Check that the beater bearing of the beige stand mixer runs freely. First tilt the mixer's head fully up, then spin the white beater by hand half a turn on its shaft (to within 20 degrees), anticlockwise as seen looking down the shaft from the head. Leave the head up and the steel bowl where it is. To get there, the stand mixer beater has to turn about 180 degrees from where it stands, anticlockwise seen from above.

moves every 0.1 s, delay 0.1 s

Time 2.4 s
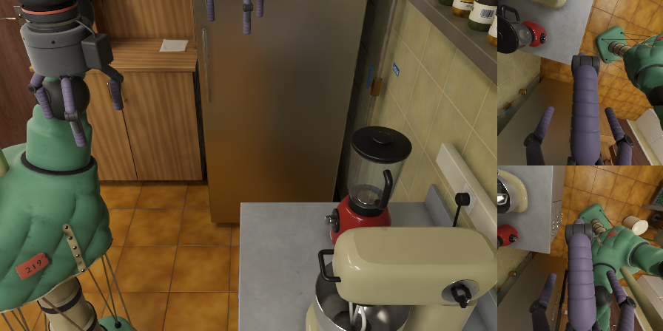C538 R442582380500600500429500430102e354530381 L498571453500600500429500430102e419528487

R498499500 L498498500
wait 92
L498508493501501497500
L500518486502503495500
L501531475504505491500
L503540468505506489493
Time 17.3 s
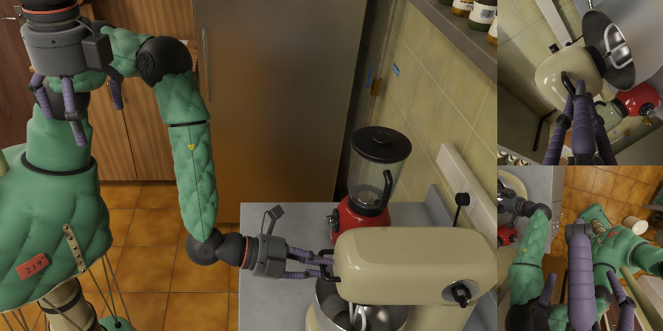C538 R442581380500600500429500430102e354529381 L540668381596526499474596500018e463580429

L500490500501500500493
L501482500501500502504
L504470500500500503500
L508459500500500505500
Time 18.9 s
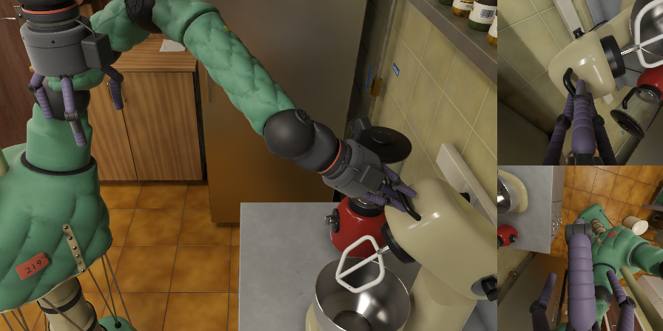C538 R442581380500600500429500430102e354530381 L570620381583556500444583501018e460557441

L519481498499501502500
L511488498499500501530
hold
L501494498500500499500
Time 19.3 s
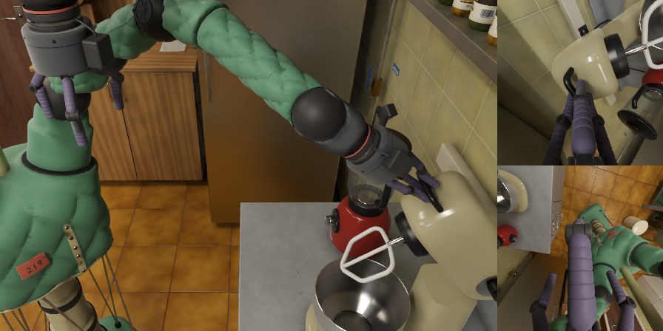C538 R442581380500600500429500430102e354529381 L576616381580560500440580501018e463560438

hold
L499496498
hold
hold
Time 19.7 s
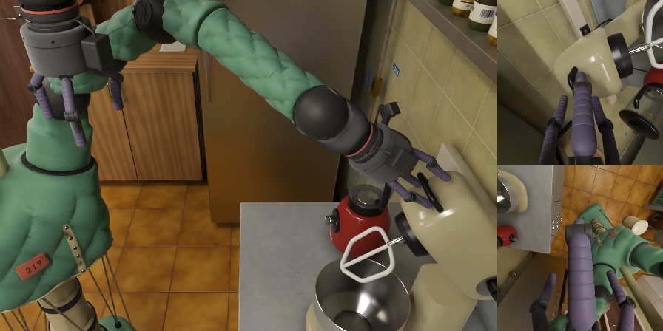C538 R442581379500600500429500430102e354529381 L577615380581559500441581501048e463561438

L497499500
hold
hold
hold
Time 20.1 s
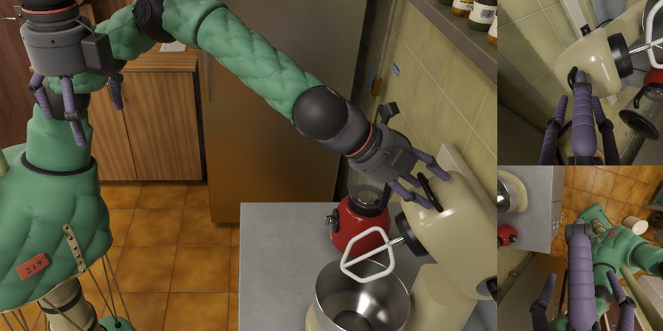C538 R442581380500600500429500430102e354529381 L577615381581559500441581501048e463560438

hold
hold
L497500500
hold
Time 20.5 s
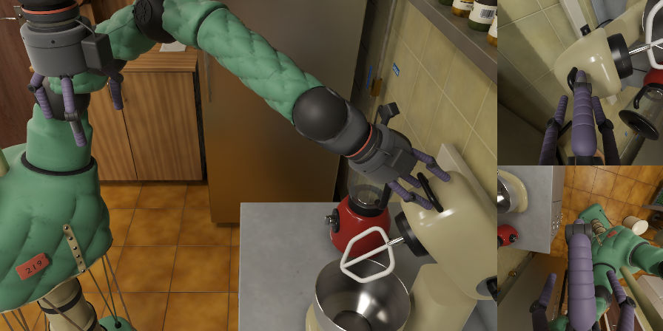C538 R442581380500600500429500430102e354529381 L577615380581559500441581501048e463560438

hold
L497498500
hold
hold
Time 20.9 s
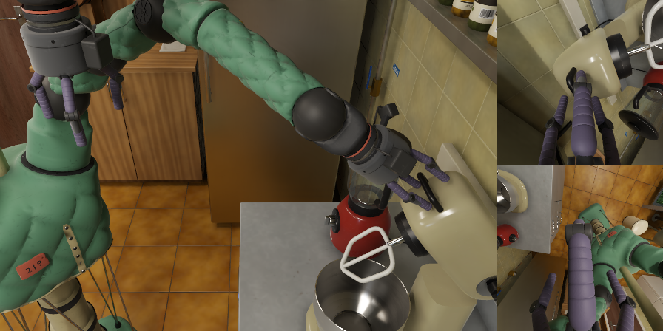C538 R442581380500600500429500430102e354529381 L577615380581559500441581501048e463560438

hold
hold
hold
hold
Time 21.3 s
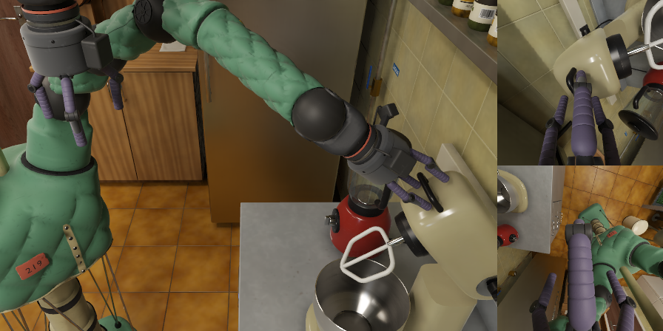C538 R442581380500600500429500430102e354529381 L577615380581559500441581501048e463560438

hold
hold
hold
hold
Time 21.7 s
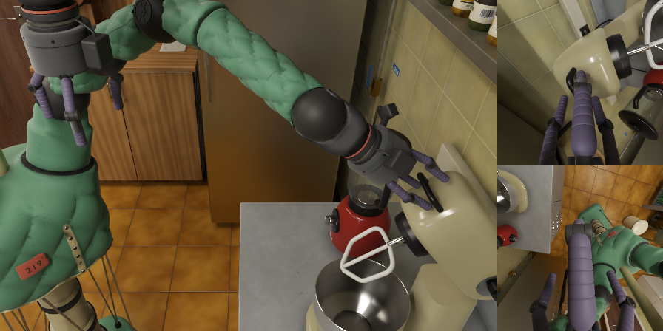C538 R442581380500600500429500430102e354529381 L577615380581559500441581501048e463560438

hold
hold
hold
hold
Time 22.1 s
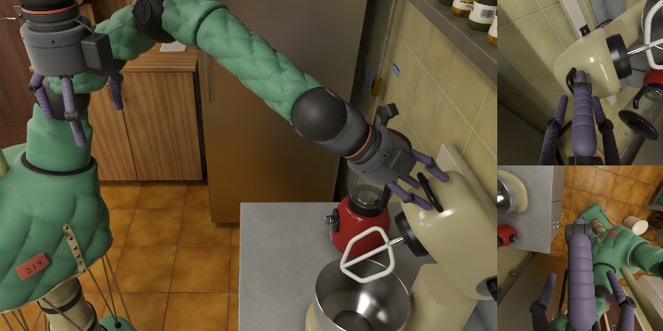C538 R442581380500600500429500430102e354529381 L577615380581559500441581501048e463560438

L488496500502500496500
L476497501504500492500
L463508503507500488500
L455521506508500486484
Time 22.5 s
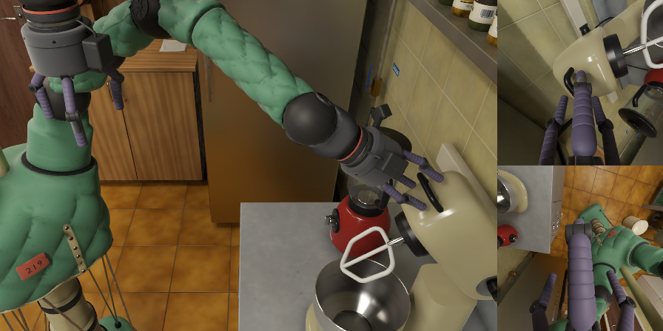C538 R442581380500600500429500430102e354529381 L573615381584555501445584503048e462559439

L453537508508501485500
L455546509507501486467
L460552511507501487500
L464555511507500488460e509521487
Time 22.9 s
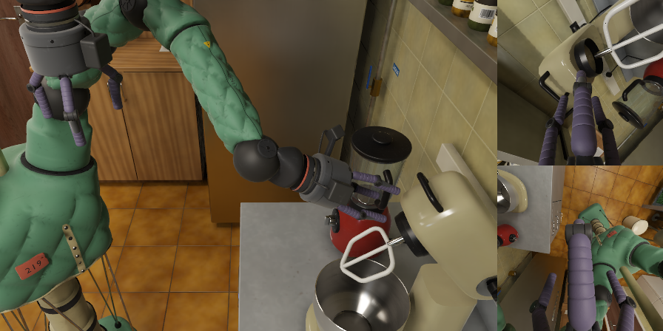C538 R442581380500600500429500430102e354530381 L557630384592539505461591512040e457557440

L468557514507500488460
L471559516506500488500
L475560517506500487500
L480561517507500487500
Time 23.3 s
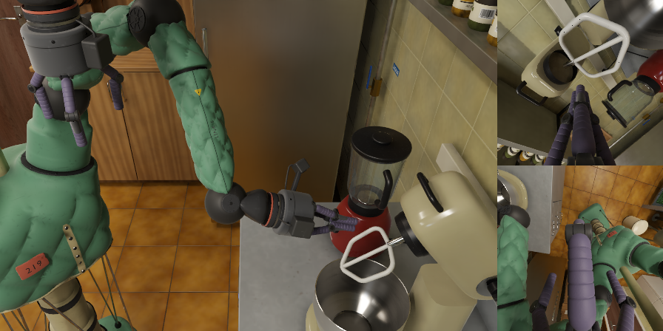C538 R442581380500600500429500430102e354530381 L548649389596526507473595518002e462567436

L488562517508500485500
L498560516509501484500
L514549512509501483500
L527533506509501484500
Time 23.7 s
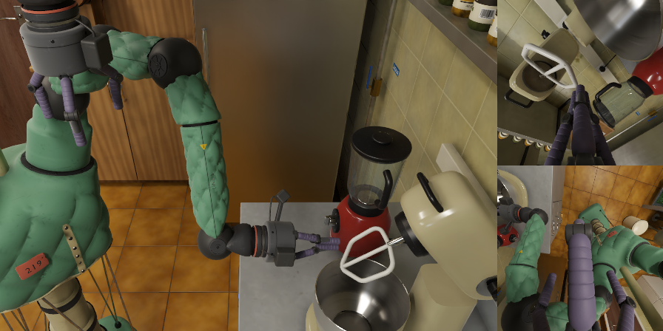C538 R442581380500600500429500430102e354530381 L547667394599511508487596526002e467582432

L532516500507500487500
L529504497505500490500
L519497496
hold
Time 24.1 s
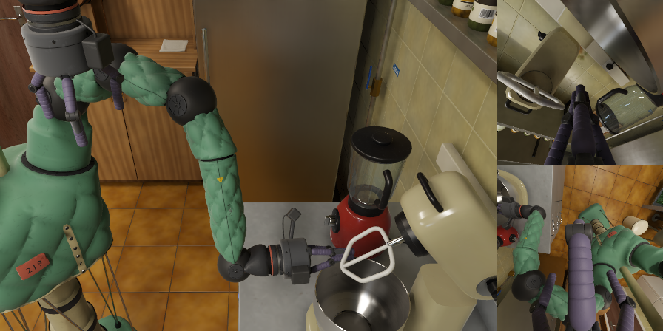C538 R442581380500600500429500430102e354529381 L557674394600496509501594533002e473600430

hold
L499497500501500500500
hold
L499498500
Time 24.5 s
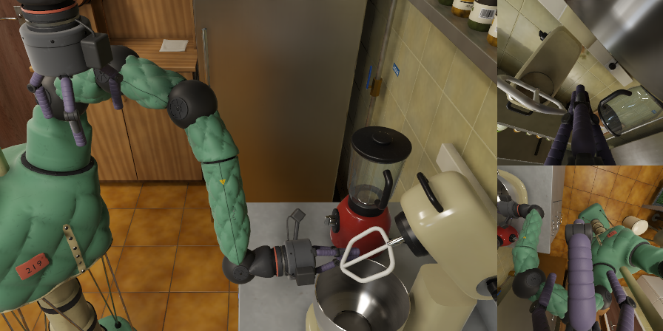C538 R442581380500600500429500430102e354529381 L558673393600494508502594534002e473602430

hold
hold
hold
L494492498
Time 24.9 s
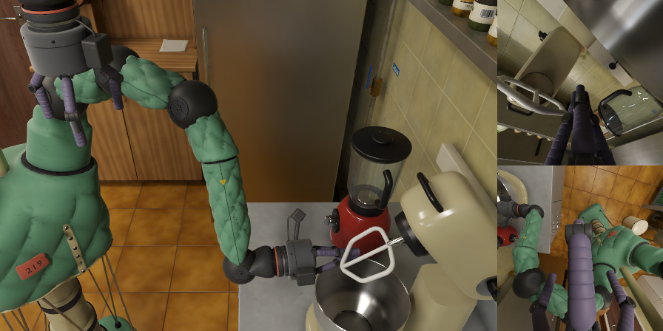C538 R442581380500600500429500430102e354529381 L558673393600495508502594534002e473602430

L490486496
L486480496
L483477498
L483476498
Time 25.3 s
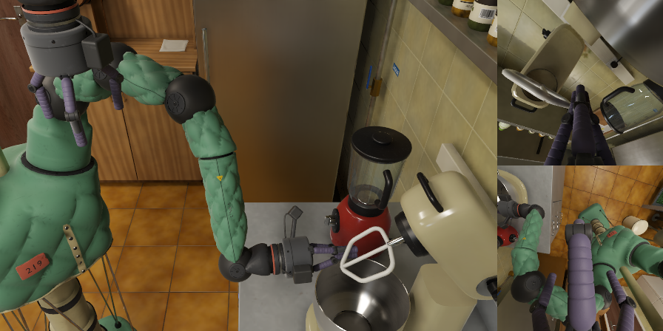C538 R442581380500600500429500430102e354529381 L556669392600495508502594534002e473599430

L484475495
L487477490
L489479485
L492482480
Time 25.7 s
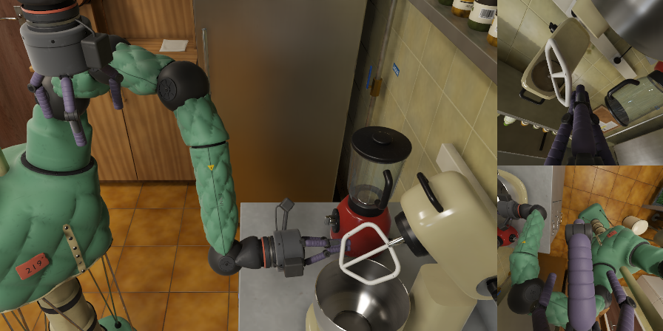C538 R442581380500600500429500430102e354530381 L551662390600495508502594534002e469591429

L495485477
L499488475
L502492475
L506497475
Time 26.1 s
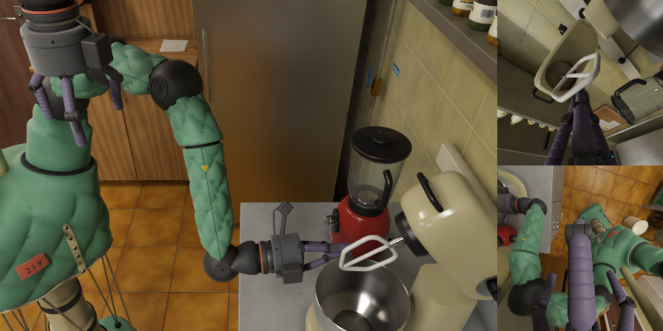C538 R442581380500600500429500430102e354530381 L550658382599494508502594534002e467590425

L508502477500501500500
L509504481
L508505486
L506504491
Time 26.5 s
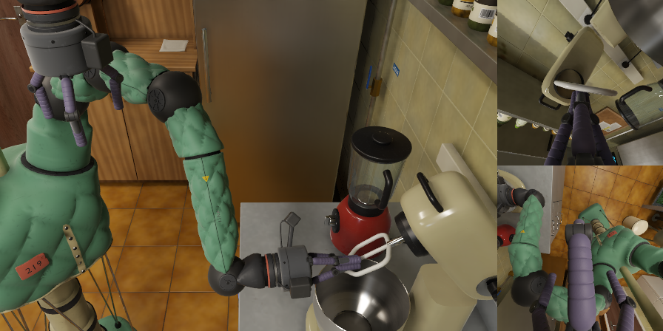C538 R442581380500600500429500430102e354530381 L553660376600494508503594534002e467594421

L504504495
L502501497
hold
hold
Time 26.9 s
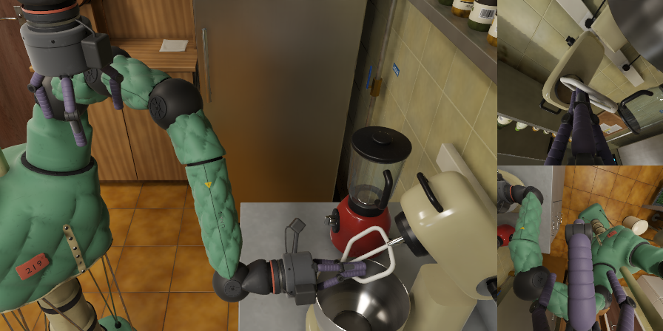C538 R442581380500600500429500430102e354529381 L555661374600495508503594534002e467596420

hold
hold
hold
hold
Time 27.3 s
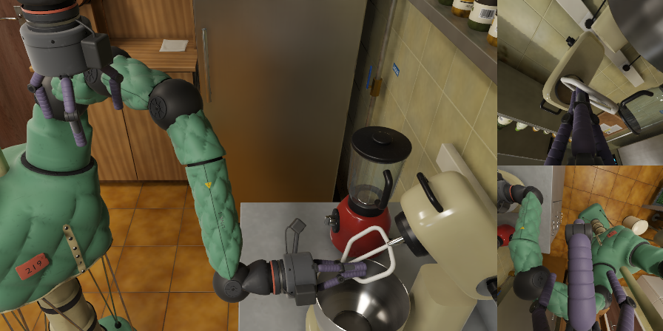C538 R442581380500600500429500430102e354529381 L555661374600495508503594534002e467597420

L499497501
hold
hold
hold
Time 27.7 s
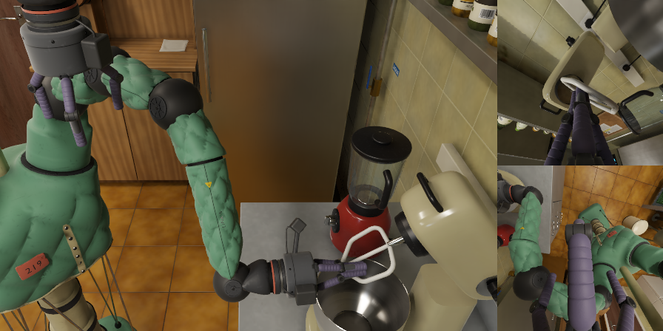C538 R442581380500600500429500430102e354529381 L555661374600495508503594534002e468596420

L497497500
L488494499
L475491498500500500534
L458488497
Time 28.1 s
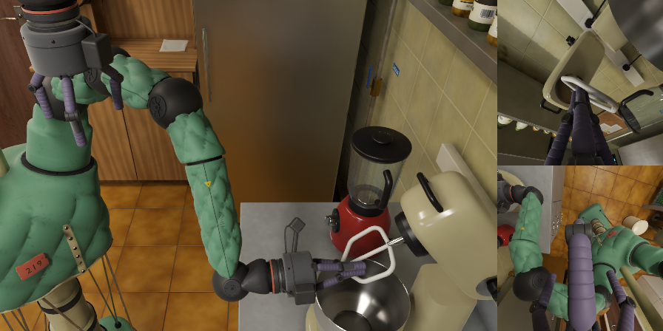C538 R442581380500600500429500430102e354530381 L554660374600495508502594534002e467596420

L444485495500500500540
L435485494500499500540
L434484493500499499540
L441487494500499499540
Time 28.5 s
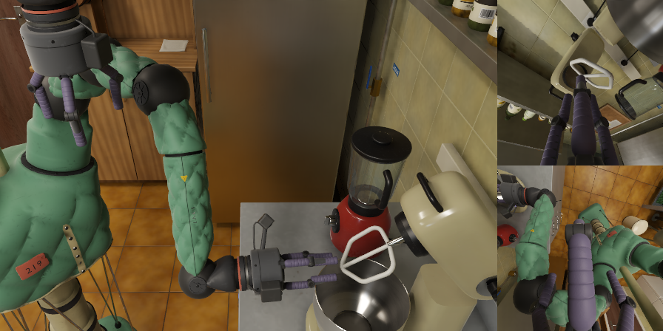C538 R442581380500600500429500430102e354529381 L537656373600495507502594534043e462589418

L451490496500500499540
L468494498500500500531
L483496500
hold
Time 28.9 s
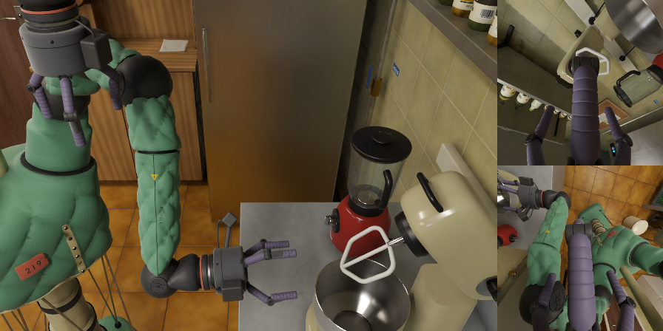C538 R441581380500600500429500430102e354530381 L522654372600495507503594534100e455583415

hold
hold
hold
hold
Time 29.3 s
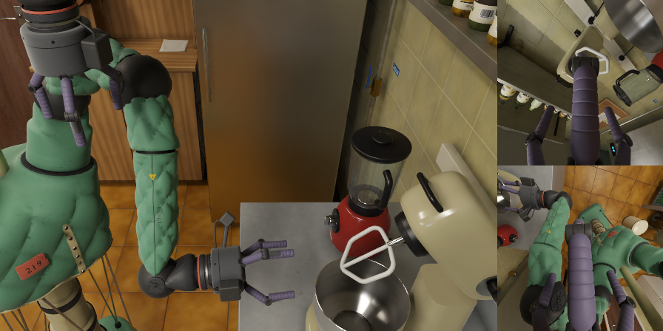C538 R442581380500600500429500430102e354530381 L522654372600495507502594534100e455583415

hold
hold
hold
hold
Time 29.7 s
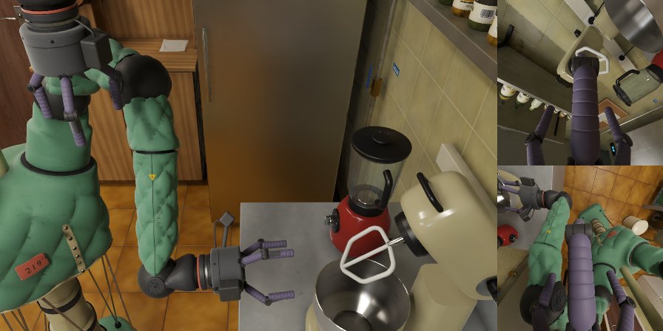C538 R442581380500600500429500430102e354530381 L522654372600495507502594534100e455583415

hold
hold
hold
hold
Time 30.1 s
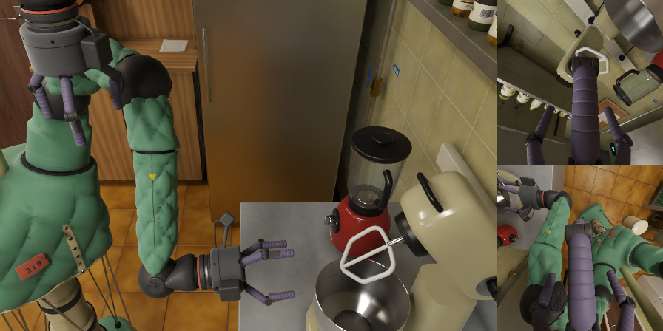C538 R442581380500600500429500430102e354530381 L522654372600495507502594534100e455583415

hold
hold
hold
hold
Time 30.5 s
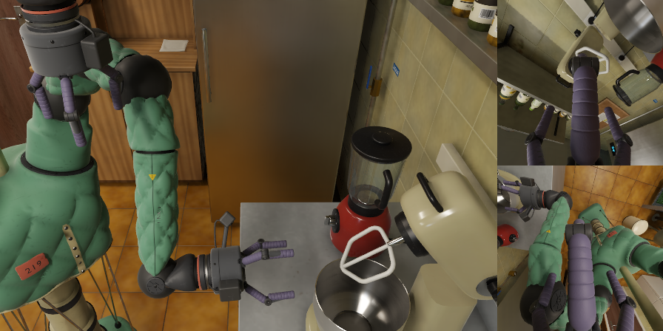C538 R442581380500600500429500430102e354530381 L522654372600495507502594534100e455583415

hold
hold
hold
hold
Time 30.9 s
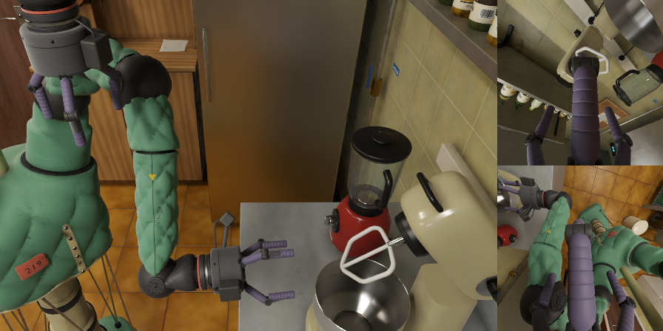C538 R442581380500600500429500430102e354530381 L522654372600495507502594534100e455583415

done
